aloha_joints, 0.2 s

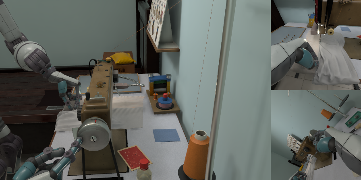R joints 15 19 39 70 104 -96 -1, 516 -466 142, -1 100 7, 100 1 1, 0, tips 44 96 117, 51 134 149, 7 50 81. L joints 10 32 -50 123 -13 -71 102, 440 11 19, 18 -46 -87, -87 -49 9, 0, tips 22 -48 153, 25 -68 154, 9 -54 91. Torso joints 557. Base. Camera 751 -984 547, -3 91 -41, 100 3 -2
[0.178, 0.552, -0.876, 2.139, -0.222, -1.239, 1.774, 0.00, 0.022, -0.048, 0.153, 0.025, -0.068, 0.154, 0.009, -0.054, 0.091, 0.260, 0.328, 0.677, 1.219, 1.819, -1.674, -0.024, 0.00, 0.044, 0.096, 0.117, 0.051, 0.134, 0.149, 0.007, 0.050, 0.081, 0.557, 0.000, 0.000, 0.000]

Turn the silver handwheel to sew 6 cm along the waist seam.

[0.180, 0.553, -0.874, 2.134, -0.217, -1.235, 1.773, 0.00, 0.021, -0.046, 0.153, 0.024, -0.070, 0.155, 0.009, -0.054, 0.091, 0.346, 0.355, 0.601, 1.085, 1.781, -1.706, -0.097, 0.00, 0.044, 0.095, 0.117, 0.039, 0.113, 0.155, 0.007, 0.050, 0.081, 0.557, 0.000, 0.000, 0.000]
